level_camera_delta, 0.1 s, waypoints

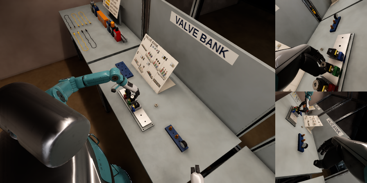R 275 804 120, 35 85 41, 1 -44 90, 30, tips 15 24 125, 24 69 125, 6 69 125. L -36 870 625, -2 100 0, -100 -2 7, 18, tips 15 -31 124, 24 -63 125, 6 -64 125. Base. Camera 977, 0 79 61, 100 0 0

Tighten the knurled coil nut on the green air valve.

R500500500499501501501t500500500i500500500 L500499501499579498486t500490497i499504498m500504498 B500500500
